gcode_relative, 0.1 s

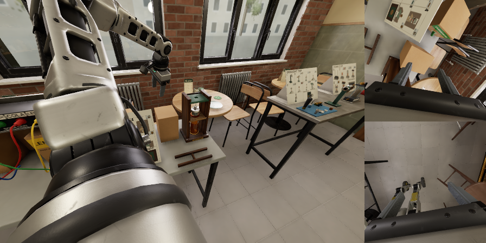R 326 -300 325, 0 0 -100, 0 -100 0, 110. L 273 656 363, -5 37 -93, -13 92 38, 65. Base. Head 60 35. Camera 84 76 588, 41 71 -58, 87 -50 0

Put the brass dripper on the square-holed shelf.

M100 (base) 0.0 0.0 3.5
